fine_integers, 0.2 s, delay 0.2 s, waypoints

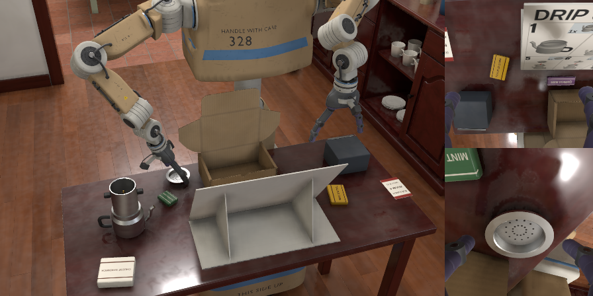R 206 -321 36, -14 35 -93, -93 -37 0, 97, tips 0 -57 146, 0 57 147. L 480 97 299, 0 0 -100, 0 -100 0, 126, tips 0 75 146, 0 -74 147. Base. Camera 1451 -526 1091, -76 23 -61, 28 96 0
20610,-32073,3579,-23929,16158,4704,9711,0,-5710,14592,0,5661,14678,47992,9710,29905,-31390,3,37,12610,0,7457,14601,0,-7406,14654,0,0,0

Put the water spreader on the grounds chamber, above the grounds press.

20425,-31646,2620,-23929,16161,4681,9787,0,-5769,14623,0,5685,14676,48018,9728,29903,-31401,-1,22,12610,0,7457,14601,0,-7406,14654,49,24,4
